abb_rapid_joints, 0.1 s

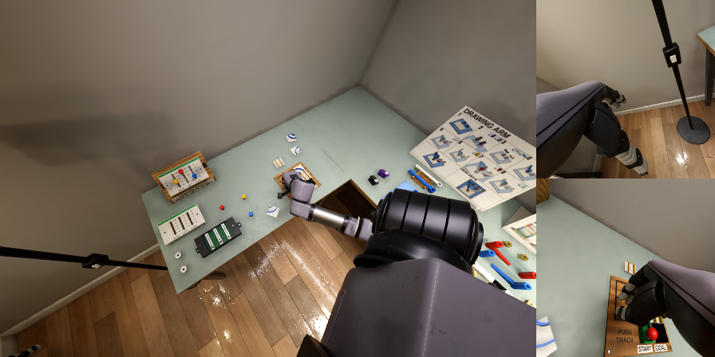R joints -26 19 107 -18 -59 66, 321 -437 66, 3 -2 -100, 68 -74 3, 10, tips 15 34 125, 22 59 126, 5 59 125, -11 40 66, -27 38 59. L joints 23 23 87 24 -73 -1, 593 424 213, 0 0 -100, -100 0 0, 96, tips 15 12 123, 26 -105 124, 5 -106 125, -16 -106 122, -40 -102 103. Torso joints 647. Base. Camera 193 -55 882, 24 -40 -88, -86 -52 0
T_ROB_R: MoveAbsJ [-26.2,19.3,107.0,-17.8,-59.1,66.2], vmax, fine, tool0;
T_ROB_R: g_MoveTo 10.3;
T_ROB_R: Set_thumb [15.2,33.9,124.6];
T_ROB_R: Set_index [21.5,59.4,125.6];
T_ROB_R: Set_middle [5.0,58.9,124.8];
T_ROB_R: Set_ring [-11.3,40.2,65.7];
T_ROB_R: Set_little [-27.1,37.8,59.1];
T_ROB_L: MoveAbsJ [22.6,23.3,87.1,23.6,-73.0,-1.2], vmax, fine, tool0;
T_ROB_L: g_MoveTo 96.0;
T_ROB_L: Set_thumb [15.0,12.0,123.1];
T_ROB_L: Set_index [25.9,-105.4,124.4];
T_ROB_L: Set_middle [5.0,-106.2,125.3];
T_ROB_L: Set_ring [-16.1,-106.4,121.7];
T_ROB_L: Set_little [-39.7,-102.0,103.2];
Set_torso [647.1];
Set_base [0.0,0.0,0.0];

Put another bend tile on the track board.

T_ROB_R: MoveAbsJ [-25.7,8.7,109.6,-21.2,-57.3,52.7], vmax, fine, tool0;
T_ROB_R: g_MoveTo 10.4;
T_ROB_R: Set_thumb [15.1,33.8,124.7];
T_ROB_R: Set_index [21.6,59.3,125.6];
T_ROB_R: Set_middle [5.0,58.5,124.8];
T_ROB_R: Set_ring [-11.5,39.9,65.5];
T_ROB_R: Set_little [-27.2,38.0,58.6];
Set_base [0.1,0.1,0.0];
